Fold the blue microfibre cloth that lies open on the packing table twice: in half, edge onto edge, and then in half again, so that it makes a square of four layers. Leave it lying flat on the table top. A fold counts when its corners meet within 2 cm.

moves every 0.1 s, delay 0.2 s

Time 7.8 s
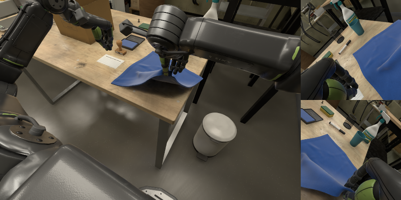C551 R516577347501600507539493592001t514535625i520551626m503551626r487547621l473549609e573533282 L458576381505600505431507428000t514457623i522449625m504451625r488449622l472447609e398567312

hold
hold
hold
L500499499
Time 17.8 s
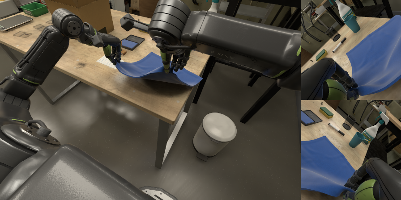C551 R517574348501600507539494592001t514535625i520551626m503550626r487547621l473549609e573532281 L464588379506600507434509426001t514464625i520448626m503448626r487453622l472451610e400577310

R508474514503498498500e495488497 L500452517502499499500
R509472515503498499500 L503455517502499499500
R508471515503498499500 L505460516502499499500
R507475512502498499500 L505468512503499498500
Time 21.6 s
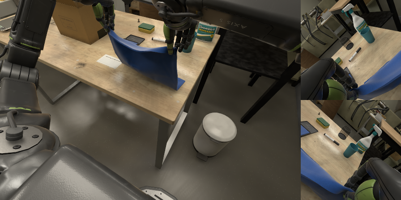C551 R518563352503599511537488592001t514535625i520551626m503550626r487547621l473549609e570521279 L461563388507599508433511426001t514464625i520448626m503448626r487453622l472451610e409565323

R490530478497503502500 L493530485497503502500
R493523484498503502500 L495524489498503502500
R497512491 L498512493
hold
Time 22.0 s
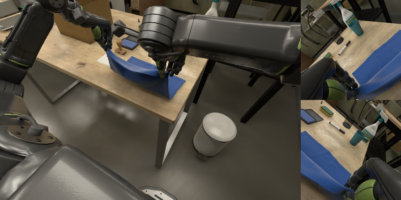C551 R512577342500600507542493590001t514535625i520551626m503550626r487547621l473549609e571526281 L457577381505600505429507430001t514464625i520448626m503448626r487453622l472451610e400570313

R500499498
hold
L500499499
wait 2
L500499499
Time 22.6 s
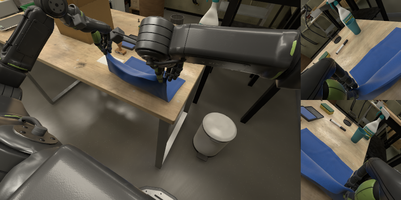C551 R511579341500600507543494590001t514535625i520551626m503550626r487547621l473549609e570527281 L457579380504600504428506430001t514464625i520448626m503449626r487453622l472451610e399571311

hold
R501499499
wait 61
R509498511499500500500 L509498510500500501500
R517498524498500500500 L517498522499499501500
R522506530497500500500 L521505529498499501500
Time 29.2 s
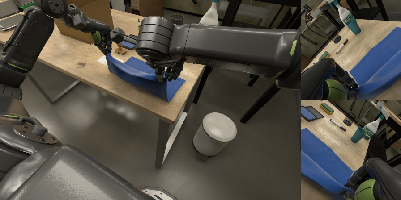C551 R512579342500600507543494590001t514535625i520551626m503550626r487547621l473549609e570527281 L457580381504600504428506430001t514464625i520448626m503449626r487453622l472451610e399571311

R522516530497499500500 L522515529498500502500
R520525528e499526506 L519524526499500502500
R517530524499500501500e497533507 L516530522
R514533519e496530505 L513533518500499501500
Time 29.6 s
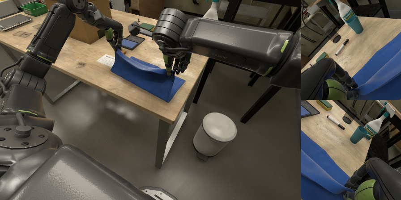C551 R521584355501600502542498591001t514535625i520551626m503550626r487547621l473549609e570531282 L466585394501600501429502430001t514464625i520448626m503449626r487453622l472451610e410572321

R512533516500500500500e494529504 L512533515
R509528511e495528503 L509527511
R506522507e494522502 L506521507
R504515504 L504515504
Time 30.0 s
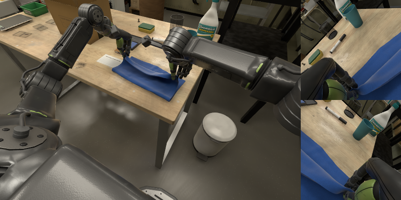C551 R527599364500600500542500591001t514535625i520551626m503550626r487547621l473549609e569544284 L471600402500600500429500429001t514464625i520448626m503449626r487453622l472451610e419577325

R503511502 L502511501
R502505500 L501505500
R501501499
hold
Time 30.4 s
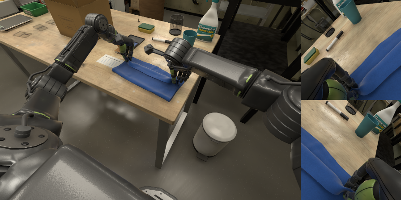C551 R528606366500600500542500591001t514535625i520551626m503550626r487547621l473549609e568551284 L472607404500600500429500429001t514464625i520448626m503449626r487453622l472451610e421580325

hold
hold
hold
hold
L501498498
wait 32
Ri500488496
Rt502512496i501495498m501501499r499506501l498506501 Lt502488496i500505498m501499499r500494501l498495501
Rt501497499i501511501m500513500r499518502l498514501 Lt501503499i501488501m501487500r499486501l497485501
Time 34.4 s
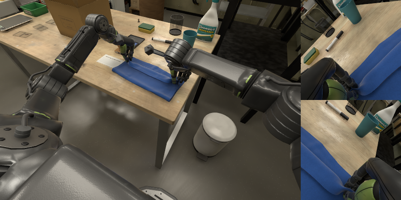C551 R528606366500600500542500591001t514535625i520551626m503550626r487547621l473549609e568551284 L473607404500600500429500429001t514464625i520448626m503449626r487453622l472451610e421580325

Rt500486500i500522500m500521500r498529502l499525500 Lt501516500i500480500m500478501r499476502l500474500
Rt500482500i500521500m500518500r500521500 Lt500519500i500478499m500483500r500477500l501480499
Ri500516499m501514500r501511498 Lm500487499r501486499
Rt500494499i500506499r502503498l502507499 Lt500506499i500494499m500495499r501493498l501494499
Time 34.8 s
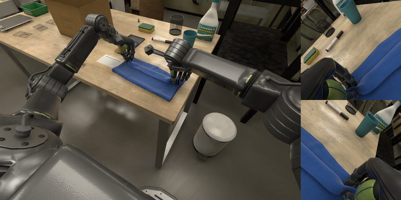C551 R528606366500600500542500591014t515532624i521560626m503562626r486564623l471563610e568551284 L473607404500600500429500429015t515467625i521438627m504437626r486440623l470436611e421580325

Rt500499500
hold
Rl500501500
hold
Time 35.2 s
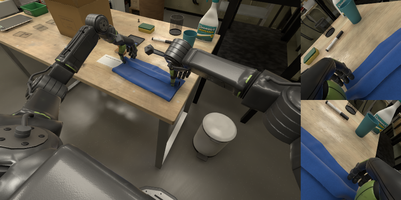C551 R528606366500600500542500591042t515518624i521575625m504575626r488575621l472577609e568551284 L473607404500600500429500429042t515481624i521424625m504425625r487425621l472423609e421580325

hold
R500489498 L500487498
R500477498 L500476497500501500500
R502467495 L504470495500504500500
R504462491 L509470491500507501500
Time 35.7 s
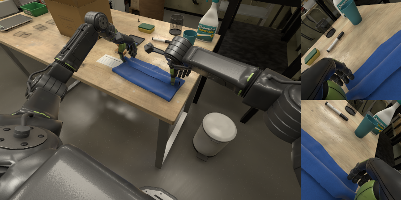C551 R528603366500600500542500591042t515518625i521575625m504576626r488575621l472578609e568551284 L473603404500600500429500429042t515482624i521424625m504425625r487424621l472422609e421580325

R506466487 L514475486500511501500
R508473484 L518482482500515501500
R509478482 L521488480500517501500
R509481481 L521492480500518501500
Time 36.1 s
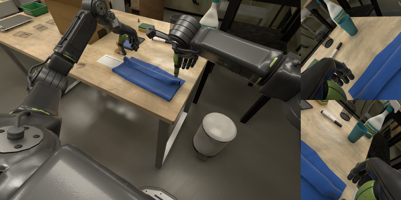C551 R530589362500600501543499590042t515518625i521575625m504576626r488575621l472578609e572542283 L477592400499600500420500439042t515482624i521424625m504425625r487424621l472422609e423576328

R510483480 L521495481500518501500
R510484479 L521498480500517501500
R511485478 L522499479500517501500
R511485478 L522499479500517501500
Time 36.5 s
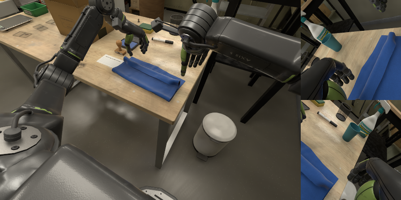C551 R534581354500600501543499590042t515518625i521575625m504576626r488575621l472578609e580537280 L486590392498600500407498463042t515482624i521424625m504425625r487424621l472422609e427575330

R512487477 L522499480500517501500
R512488476 L522499480500517501500
R512488475e517497489 L522500479500517502500
R512489475e517500489 L523500478500517501500
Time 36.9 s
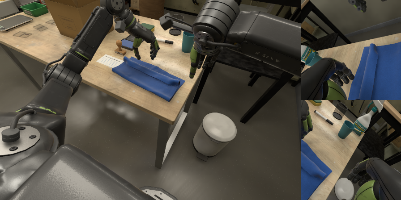C551 R539575345500600501543499590042t515518625i521575625m504576626r488575621l472578609e589534275 L496590383497600501401497489042t515482624i521424625m504425625r487424621l472422609e432576332

R513490475e516496488 L523500478500517501500
R513490475e516495487 L523500478500517501500
R512490475 L524501478500517501500
R512491476 L525501478500516501500
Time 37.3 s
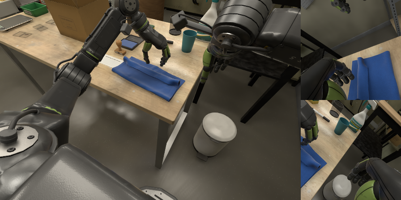C551 R544571334500600501543499590042t515518625i521575625m504576626r488575621l472578609e597532269 L506590374495600502401495515042t515482624i521424625m504425625r487424621l472422609e439576334

R512491476 L525502477500517501500
R512491477 L526504476500517501500e520499502
R510492479 L524513477500515501500e514500501
R508494483 L521522480500513501500e512505499
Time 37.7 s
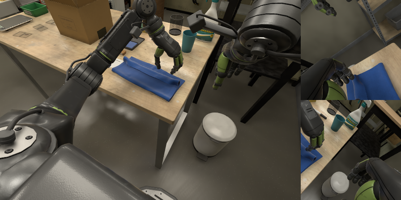C551 R550567324500600501543499590042t515518625i521575625m504576626r488575621l472578609e604530263 L517592365495600504409494541042t515482624i521424625m504425625r487424621l472422609e448577335

R506495487 L516522484499510500500
R504496491 L512516489500506500500
R502498495 L506508494500503500500
hold
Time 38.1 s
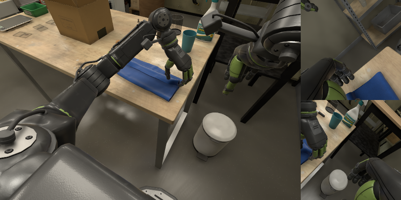C551 R553565318499600501543500590042t515518625i521575625m504576626r488575621l472578609e608529258 L525600357494600504417493556042t515482624i521424625m504425625r487424621l472422609e453579335

L499499499
hold
hold
hold
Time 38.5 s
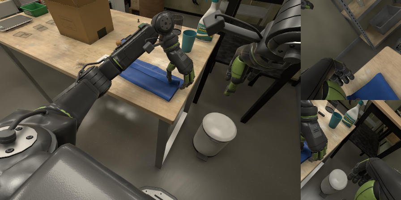C551 R553565317500600500543500590042t515518625i521575625m504576626r488575621l472578609e609529257 L526602356494600504419493558042t515482624i521424625m504425625r487424621l472422609e455580334

L500499499
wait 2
L489495502500494500500
L479490504500488501500
L473490505501485501500
L471494505501484500500
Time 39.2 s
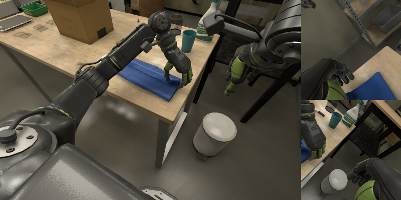C551 R553565317499600500543500590042t515518625i521575625m504576626r488575621l472578609e608529257 L523600357494600504415493552042t515482624i521424625m504425625r487424621l472422609e452580334

L469497505500484500500
L469499505500484501500
L468500505500484501500
L467500505500484501500
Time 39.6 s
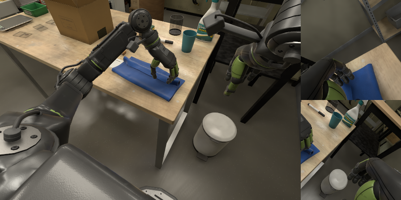C551 R553565317500600500543500590042t515518625i521575625m504576626r488575621l472578609e609529257 L510598360492600503405492530042t515482624i521424625m504425625r487424621l472422609e439580332

L467501507500484501500
L468502510500484501500
L470507512500486501500
L476512514500488501500
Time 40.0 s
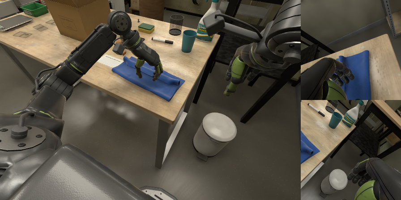C551 R553565318500600500543500590042t515518625i521575625m504576626r488575621l472578609e609529257 L495599364490600501401490506042t515482624i521424625m504425625r487424621l472422609e425580327

L488514513500493500500
L500511512500497500500
L508506513
L512500515
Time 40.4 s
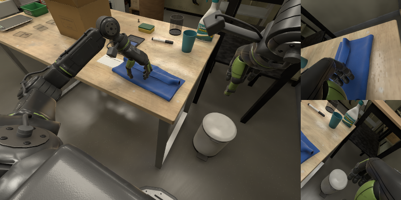C551 R553565318500600500543500590042t515518625i521575625m504576626r488575621l472578609e609529257 L487605370490599499401490491042t515482624i521424625m504425625r487424621l472422609e417580323

L513498515
L513498515
L512498515
L512498515
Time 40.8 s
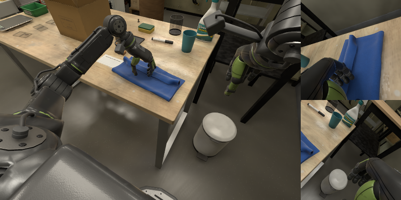C551 R553565318500600500543500590042t515518625i521575625m504576626r488575621l472578609e609529257 L491606377489599499401489490042t515482624i521424625m504425625r487424621l472422609e424581327

L513498515
L513498515
L512498516
L512497515
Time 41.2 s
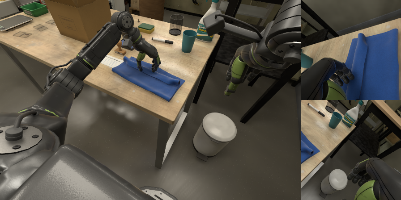C551 R553565317500600500543500590042t515518625i521575625m504576626r488575621l472578609e609529257 L497606384489599499401489491042t515482624i521424625m504425625r487424621l472422609e433579331

L512489513
L511480509501502500500
L514477497501507499500
L518480485500512499500
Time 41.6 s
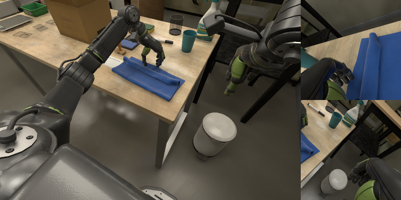C551 R553565317500600500543500590042t515518625i521575625m504576626r488575621l472578609e609529257 L502603391489599499401489491042t515482624i521424625m504425625r487424621l472422609e441576334

L520486478500515500500
L521491476500516500500
L522496472500517499500
L521499469500517499500
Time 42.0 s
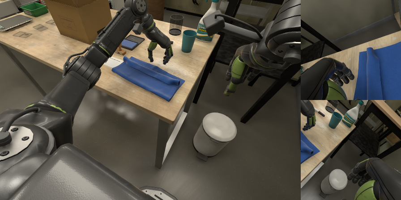C551 R553565317500600500543500590042t515518625i521575625m504576626r488575621l472578609e609529257 L510596385490600501401490510042t515482624i521424625m504425625r487424621l472422609e447572337

L520501465500516499500
L519502462500516499500
L517505464500515500500
L514508467499514500500
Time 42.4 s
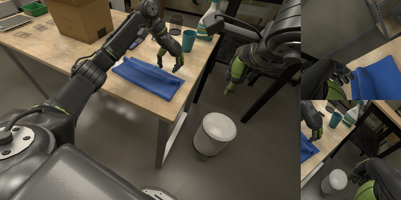C551 R553565317500600500543500590042t515518625i521575625m504576626r488575621l472578609e609529257 L519596371493600503407492535042t515482624i521424625m504425625r487424621l472422609e452575336

L509511476499510499500
L505513485499506499500
L502507493500503500500
L500502497
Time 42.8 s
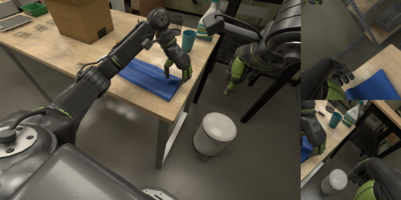C551 R553565317500600500543500590042t515518625i521575625m504576626r488575621l472578609e609529258 L525600359494600504414493551042t515482624i521424625m504425625r487424621l472422609e454580334

hold
hold
R497502502500499499500t500507500i500495501m500493500r500495500l500494500 L491491504500494499500t500494500i500506500m500506500r500506500l501506500
R493505506501498499500t500513500i500489501m500487500r500489500l500488500 L481485509500488499500t500488500i500512500m500512500r500512500l501512500
R489507508501498500500t500513500i500488500m500487500r500489500l500488500 L475484512500485499500t500488500i500512500m500512500r500512500l500512500
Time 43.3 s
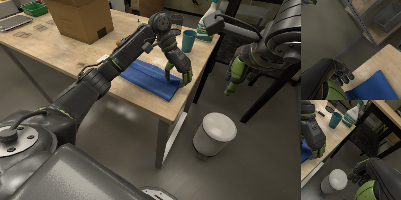C551 R553565317500600500543500590042t515518625i521575625m504576626r488575621l472578609e609529257 L525602358494600504415493553042t515482624i521424625m504425625r487424621l472422609e454581334

R488508509501498500500t500503499i500497499m500498499 L473486513500484499500t500490500i500506500m500505500r500507500l500507500e474494499
R488509511501498500500t500507498i500495498m500498499r500495500l500495500 L472491513500484499500t500498500i500505500m500505500r500505500l500505500
R488509512501498500500t500501499i500498499m500498499 L473496513500483499500t500498500m500503500
R487509512501498499500t500507498i500494499m500495499 L474499513500483499500t500500499i500502500m500501500
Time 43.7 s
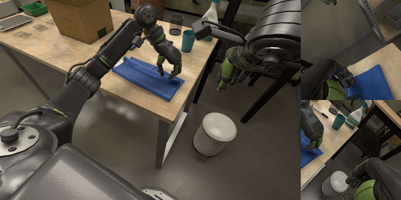C551 R549568321500600501540499592018t515530625i521564626m504563626r488564621l472566609e606531261 L515596364495600503406494533018t515469624i521436625m504437625r487436621l472434609e444580333

R486509513501498499500t501511497i500493499m500495499 L473499513500484499500t500493498i500504498m500502499
R484509514501498500500t501513496i500493498 L473498513500484499500t500499500i500502500
R483509514502498500500t501509498 L473498513500483499500t500494499i500504499m500503499
R483510514502498500500t499492503i500504502m500502501 L473499512500483499500t501491497i500506498m500503499
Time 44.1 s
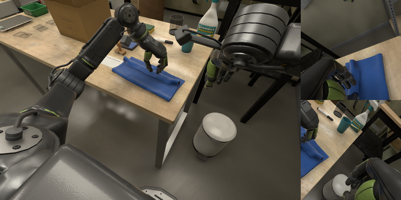C551 R543573327501600502537498593008t515537622i521559624m504560624r488561621l472563609e601533266 L503595370496600502400496509012t515467623i521440625m504439625r487439621l472437609e432580330

R483510515501498500500t500495502i500502501m500500501 L473499512500484499500t500503501i500499500m500499501
R483510516501498500500t499493503i500504502m500501501 L474499513500484499500t499505502i500496501
R483512517501498500500t499495502 L474499513500483499500i500495502
R483514517501498500500 L473499513501483500500
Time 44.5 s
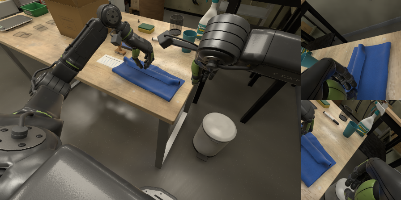C551 R536578335501600503534496594006t516538623i521559625m504560625r488561621l472563609e594535272 L491595376497600500402497483001t516460622i521445624m504442624r487439621l472437609e422579326

R483515516502498500500 L474499513501484500500
R484517516502498500500t500499500 L474499513500484499500
R485519517501498500500 L474500513500483499500
R486523517501498500500 L474504514500483499500
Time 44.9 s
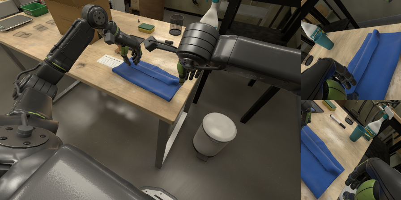C551 R528584343502600505531495595011t515534624i521560625m504560625r488561621l472563609e586538277 L479596383498600500409498458012t515467624i521440626m504440625r487439621l472437609e414577322

R487527516502498500500e483520508 L476509514500484499500
R492531515e486522506 L483516514500487499500
R498531514501499500500e489520504 L490520513501491500500e498504496
R504523513 L500517512501495500500
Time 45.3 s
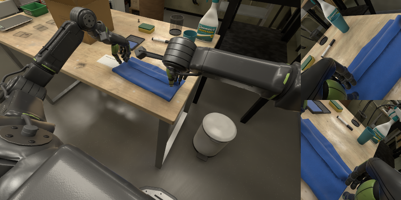C551 R521595351502600506528494596012t515533624i521560625m504560625r488561621l472563609e579545281 L467598389500600500423500437012t515467624i521440626m504440625r487439621l472437609e408576318

R508512512 L508510512
R511505512 L512504513
R512500514 L512500514
R512498514 L512498515
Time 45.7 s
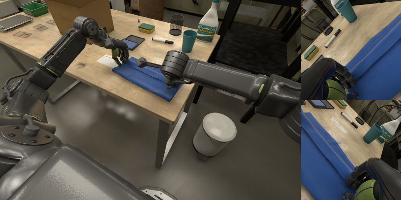C551 R522606357502600506527493596012t515533624i521560625m504560625r488561621l472563609e576551282 L466606395500600500429500430012t515467624i521440626m504440625r487439621l472437609e411579319

R511498514 L512498514
R511498514 L512498514
R511498514 L511498514
R511498514 L512498514
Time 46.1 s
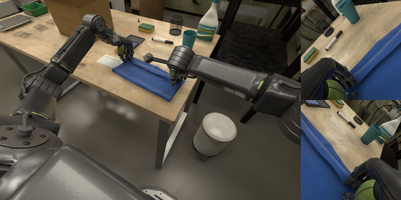C551 R527606364502600506527493596012t515533624i521560625m504560625r488561621l472563609e575551282 L471606402500600500429500430012t515467624i521440626m504440625r487439621l472437609e419580324

R512499515 L512498514
R513499515 L512498514
R511497514501500500500 L512497514
R508492510 L509492511
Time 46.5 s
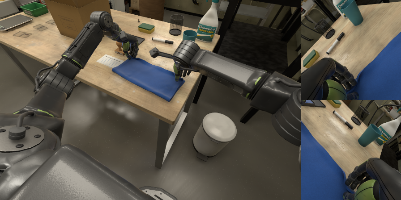C551 R532606371502600506527494596012t515533624i521560625m504560625r488561621l472563609e572552283 L476606409500600500429500430012t515467624i521440626m504440625r487439621l472437609e427578329

R506487506 L506486507
R503481501 L502481501
R500479497 L500479497
R500485497 L499485497
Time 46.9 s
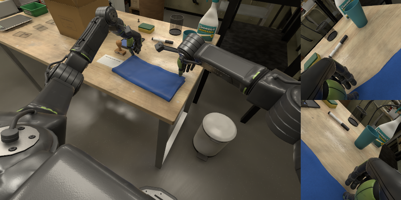C551 R536603377502600506527493596012t515533624i521560625m504560625r488561621l472563609e569551284 L480603415500600500429500430012t515467624i521440626m504440625r487439621l472437609e434575332

L500494498
hold
hold
hold
